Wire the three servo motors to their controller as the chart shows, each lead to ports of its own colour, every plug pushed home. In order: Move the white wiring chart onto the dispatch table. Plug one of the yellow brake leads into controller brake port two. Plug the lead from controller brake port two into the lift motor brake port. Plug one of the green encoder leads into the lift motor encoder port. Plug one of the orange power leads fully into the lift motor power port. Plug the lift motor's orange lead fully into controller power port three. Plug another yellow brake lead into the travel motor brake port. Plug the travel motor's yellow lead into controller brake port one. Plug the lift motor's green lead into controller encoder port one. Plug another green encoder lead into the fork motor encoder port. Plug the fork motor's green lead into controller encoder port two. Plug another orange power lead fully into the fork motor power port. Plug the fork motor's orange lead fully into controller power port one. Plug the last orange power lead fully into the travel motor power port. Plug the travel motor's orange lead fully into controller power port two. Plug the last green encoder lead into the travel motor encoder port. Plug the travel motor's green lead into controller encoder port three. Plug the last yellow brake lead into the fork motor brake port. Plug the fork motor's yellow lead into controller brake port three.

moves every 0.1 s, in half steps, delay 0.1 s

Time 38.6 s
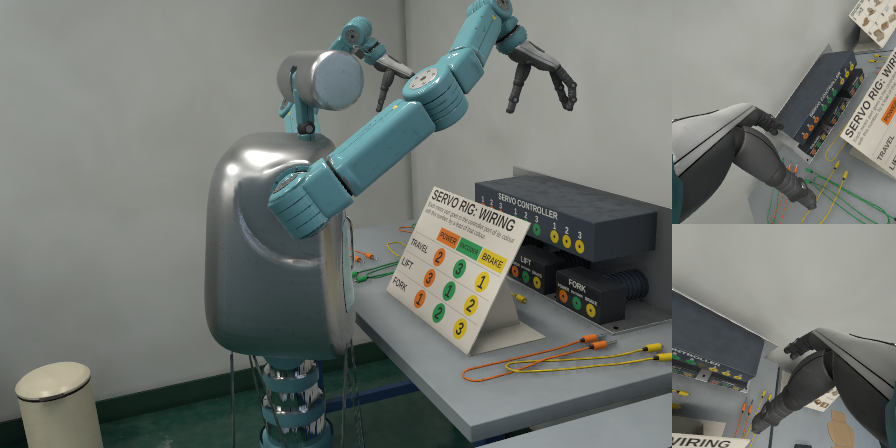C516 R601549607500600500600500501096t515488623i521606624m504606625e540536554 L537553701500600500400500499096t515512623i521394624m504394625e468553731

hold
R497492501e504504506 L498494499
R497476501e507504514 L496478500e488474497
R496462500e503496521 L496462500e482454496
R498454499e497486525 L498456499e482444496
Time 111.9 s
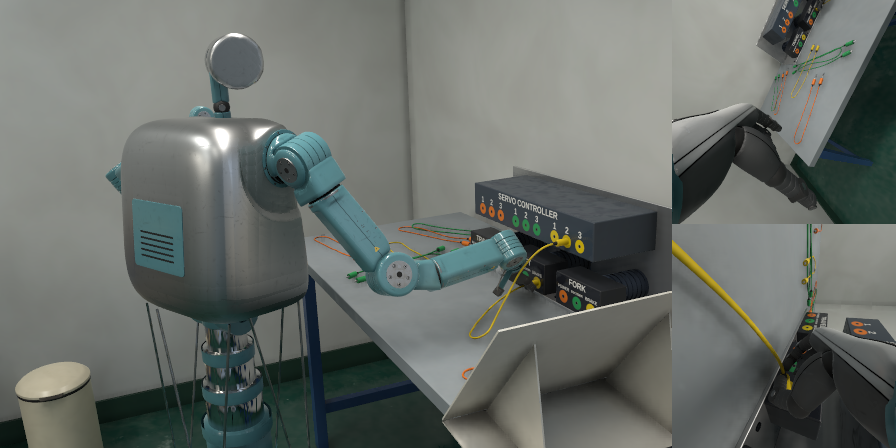C516 R606664646567570523467500594006t518531606i518561607m507543571e518629587 L419605766499597525400500495072t515512623i515395624m506457575e341593728

R496498499t500498500m500500502
R479488493
R458474486e464520477
R445468481e454522470
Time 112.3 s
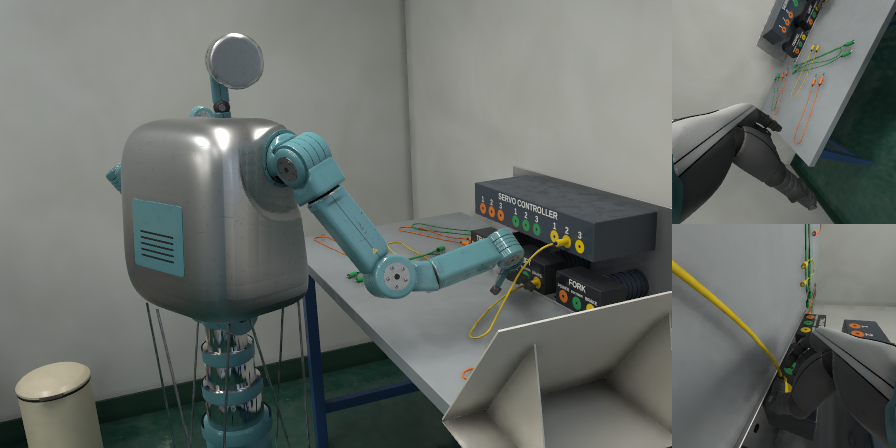C516 R603662645567571523467500594012t518528607i517566607m506543574e517630586 L419605766499597525400500495072t515512623i515395624m506457575e341593727

R441466480
R441466480
R441466480
R441462480499502504500
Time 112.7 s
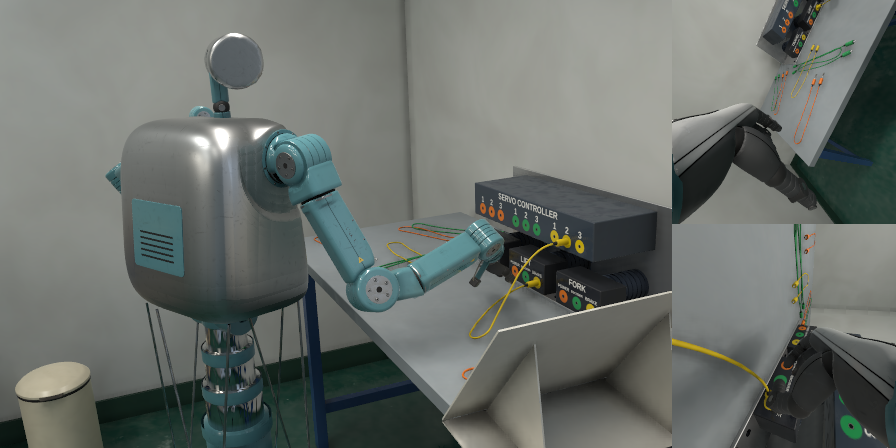C516 R590655640567570523467500594012t518528607i517566607m506543574e507634579 L419605766499597525400500495072t515512623i515395624m506457575e341593727

R445456481498504510500
R457440483494508517500e504496491
R468428488492510525500e531488501
R478430497493512527500e547482509
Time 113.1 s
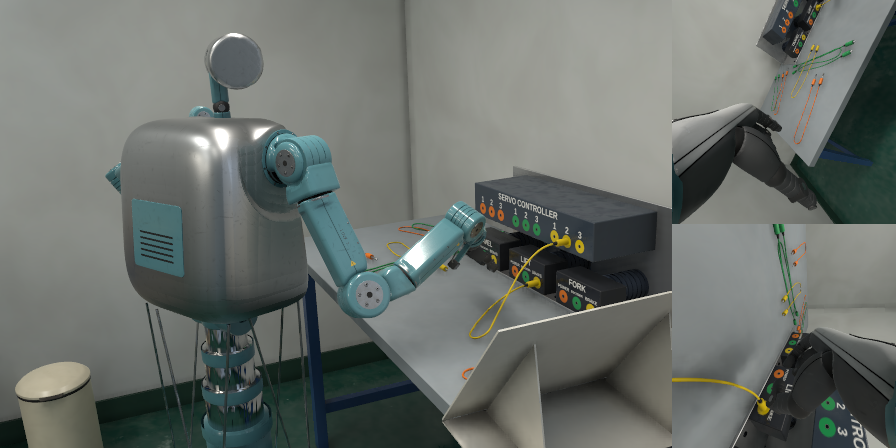C516 R579644636562576518471500596012t518528607i517566607m506543574e503634574 L419605766499597525400500495072t515512623i515395624m506457575e341593727

R480444506493510527500e548480514
R478468515493510527500
R472490524494512525500
R465516533496512526500
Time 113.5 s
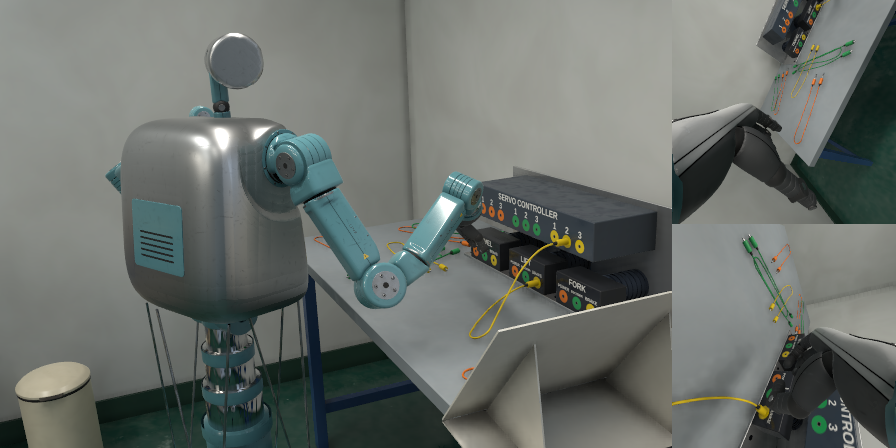C516 R574635638547588510479500598012t518528607i517566607m506543574e511631577 L419605766499597525400500495072t515512623i515395624m506457575e341593727

R463534536495510528500
R470538530495510528500
R478530522496510524500
R489518512499506514500
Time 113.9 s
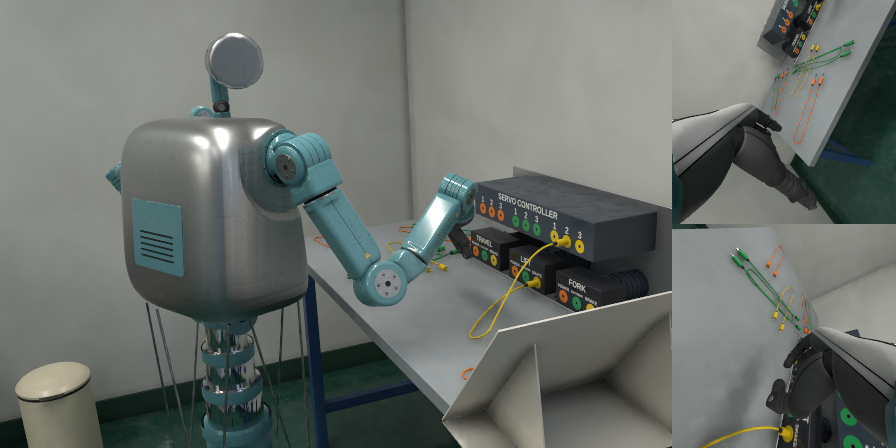C516 R566642644530595504487500599012t518528607i517566607m506543574e511632582 L419605766499597525400500495072t515512623i515395624m506457575e341593727

R495506505
hold
R500500500500500500500
B500499499
B503496492
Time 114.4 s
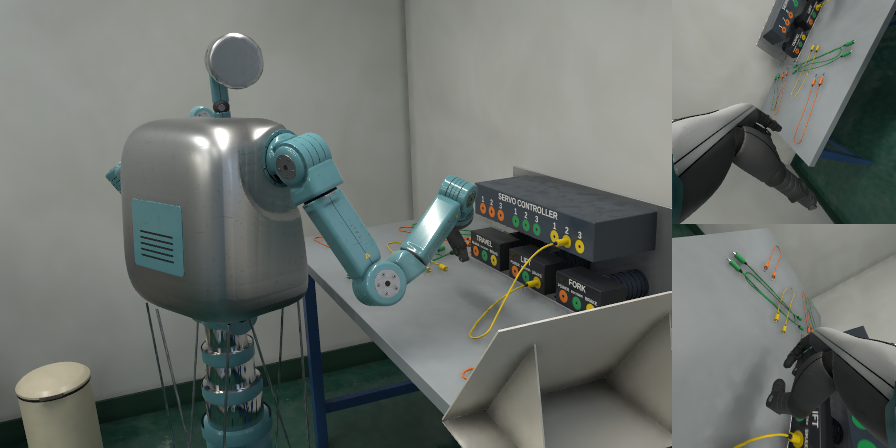C516 R565643645526597503489500599012t518528607i517566607m506543574e511633584 L419605766499597525400500495072t515512623i515395624m506457575e341593727

B507490480
B512482465
B516475452
B520469441
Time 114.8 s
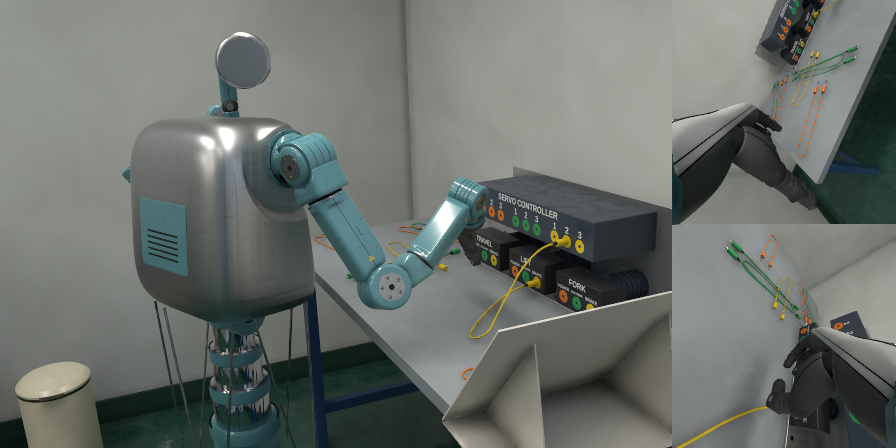C516 R573643633526597501496500600012t518528607i517566607m506543574e514633578 L436605765501597525400500503072t515512623i515395624m506457575e352593731

B522465433
B523463429
B523463428
B522464429
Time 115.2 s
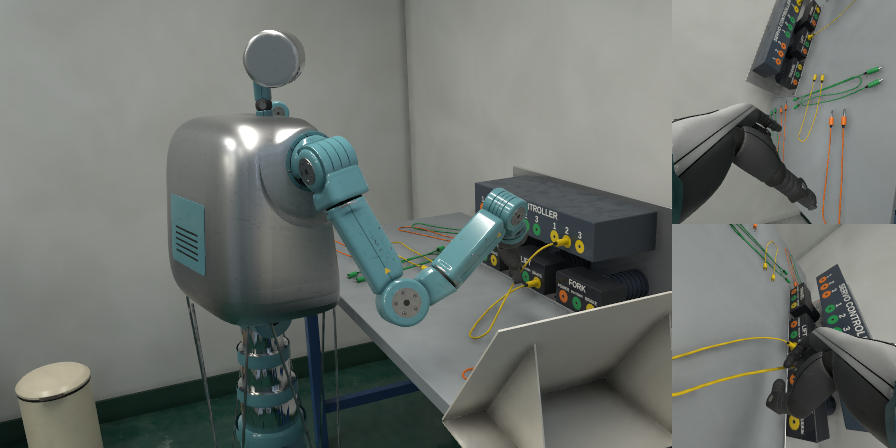C516 R590643598525597496517500599012t518528607i517566607m506543574e521633557 L484605756506597524403500523072t515512623i515395624m506457575e392593739

B521466434
B519470442
B515476453
B511483466
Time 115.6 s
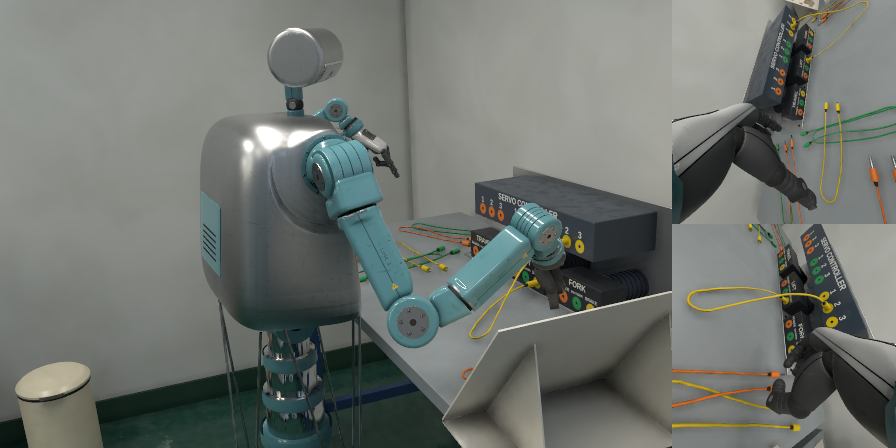C516 R600643560524597491537500593012t518528607i517566607m506543574e523633531 L528605736510597522410499543072t515512623i515395624m506457575e440593739

B507491481
hold
R499498502
hold
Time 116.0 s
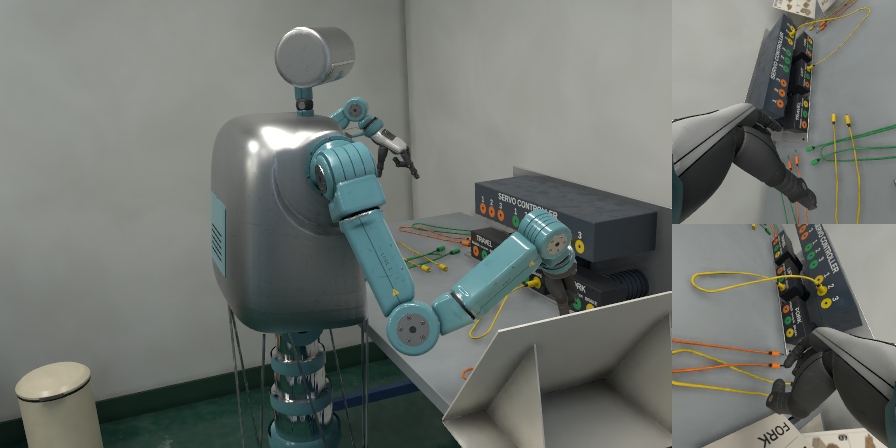C516 R601643554524597490540500592012t518528607i517566607m506543574e523633528 L535605732511597522411500546072t515512623i515395624m506457575e447593738

hold
hold
hold
hold
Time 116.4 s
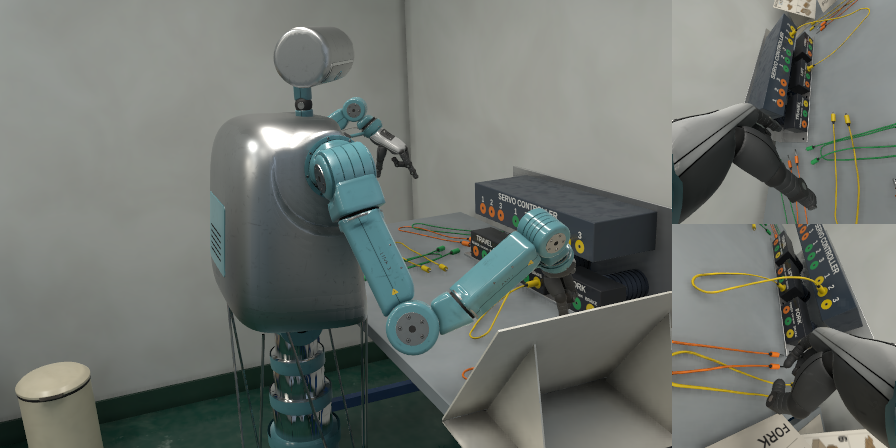C516 R600643554524597490540500592012t518528607i517566607m506543574e523633528 L534605733511597522411500546072t515512623i515395624m506457575e447593738

E504500
E520500
E547500
E580500
E610500
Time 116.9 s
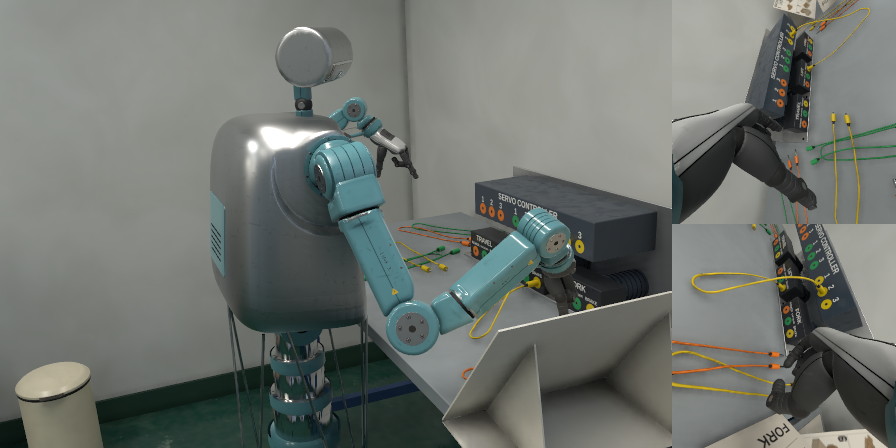C516 R600643554524597490540500592012t518528607i517566607m506543574e523632528 L534605732511597522411500546072t515512623i515395624m506457575e447593738

E634500
E650500
E656500
E652500
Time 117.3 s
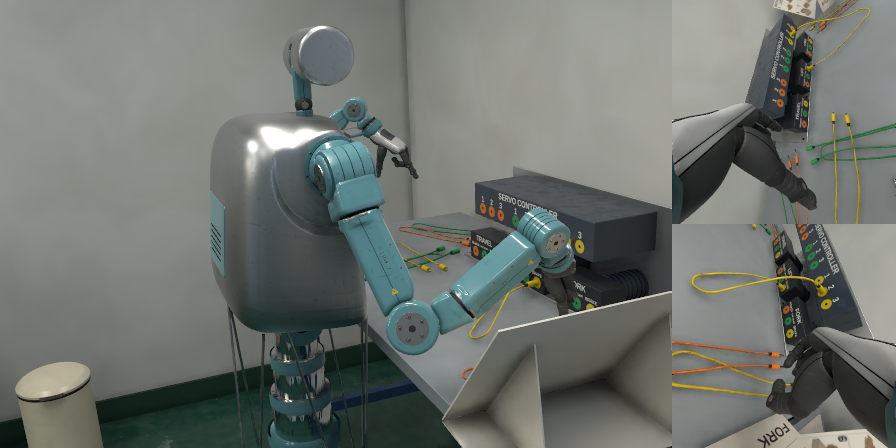C516 R600643554524597490540500592012t518528607i517566607m506543574e523632528 L534605732511597522411500546072t515512623i515395624m506457575e447593738

E638500
E616500
E587500
E552500
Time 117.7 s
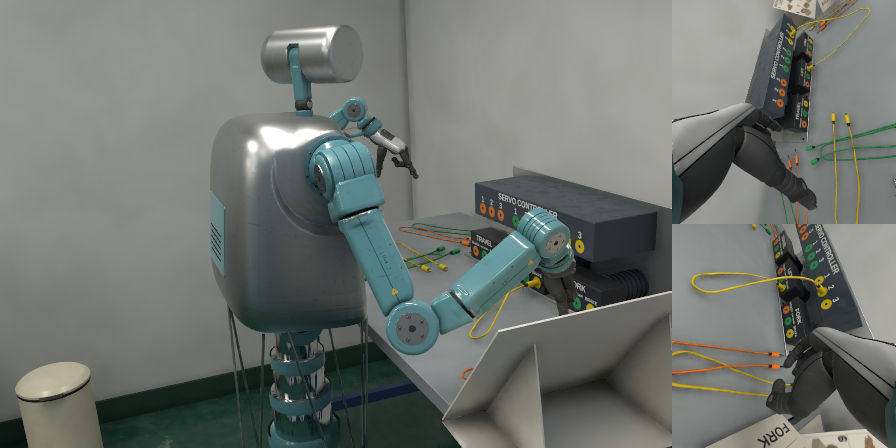C516 R600643554524597490540500592012t518528607i517566607m506543574e523632528 L534605733511597522411500546072t515512623i515395624m506457575e447593738

hold
hold
hold
hold
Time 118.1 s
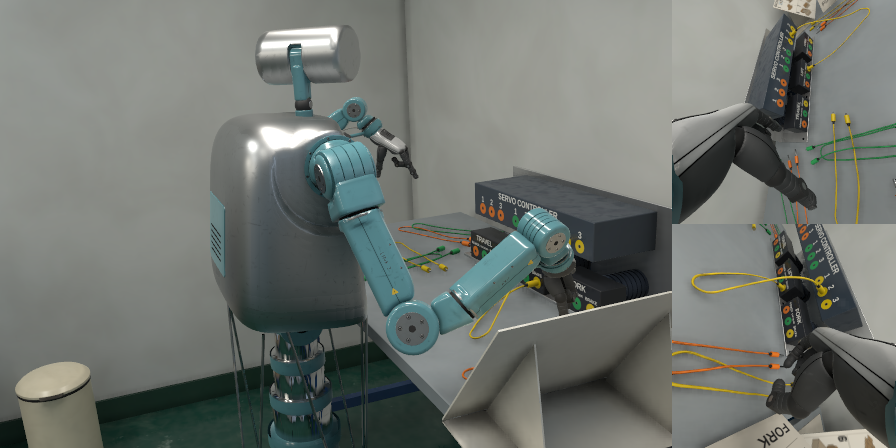C516 R600643554524597490540500592012t518528607i517566607m506543574e523632528 L534605733511597522411500546072t515512623i515395624m506457575e447593738

hold
hold
L520522508504502498500t500498501i500506502
L539546517505506497500t500493501i500512501
L554566525507508497500t500488501i500514500
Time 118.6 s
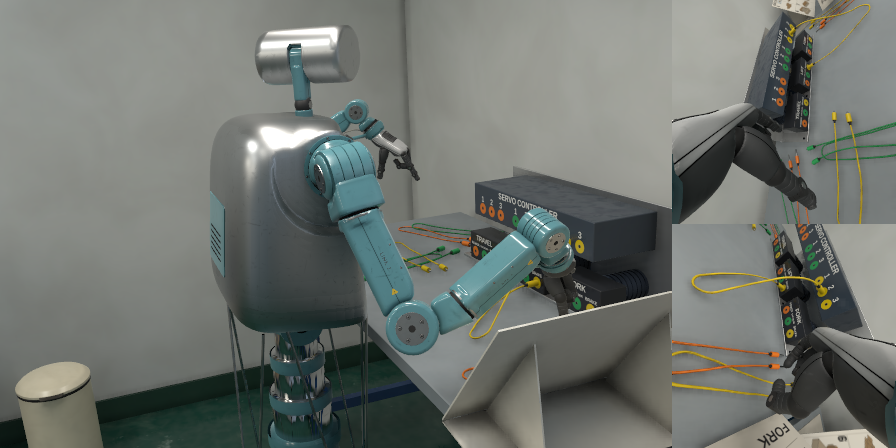C516 R600643554524597490540500592012t518528607i517566607m506543574e523632528 L537608734512597523412500547069t515511623i515398625m506457575e448593738

L563576530508508494500t500487501i500511496
L566580531510510493500i500510488
L565582529512510492500i501512484
L563584530512510492500t500499497i501510487
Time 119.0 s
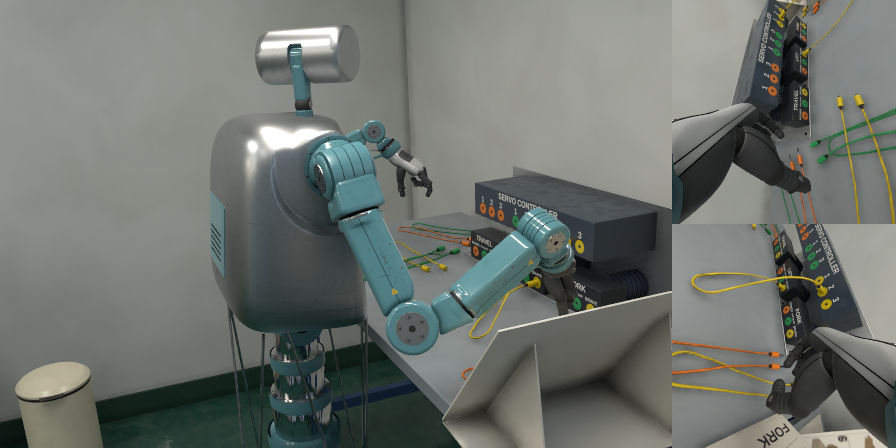C516 R600643554524597490540500592012t518528607i517566607m506543574e523633528 L550624740517595528415500553045t515497626i515418617m506457575e455600735

L560588529512510492500t500495493i501510494
L557590526514512491500t500489485i501509499
L551592522514514489500t500489484i500505500
L536592516514512489500t501490489i501505500
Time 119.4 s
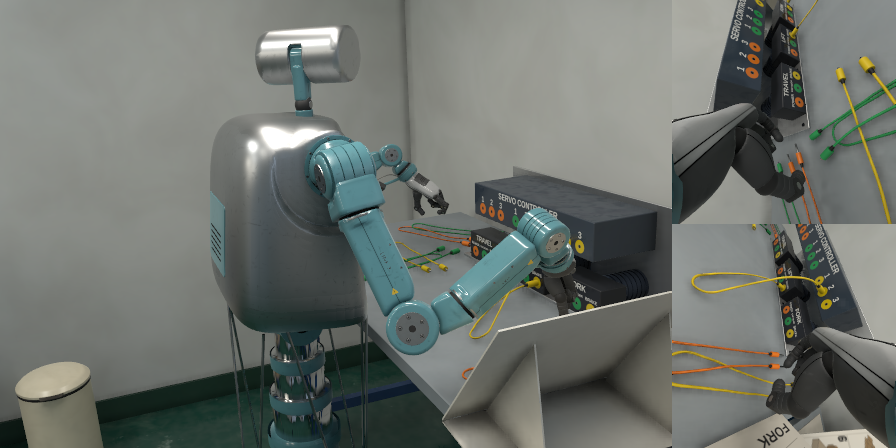C516 R600643554524597490540500592012t518528607i517566607m506543574e523632528 L563642746525591534420500560029t516487614i517430608m506457575e464608730

L520588510513510489500t501491495
L509574505508508494500t501490499
L503556501t500498499i500503499m500500499
L500532500t501491497i502512495m500500497
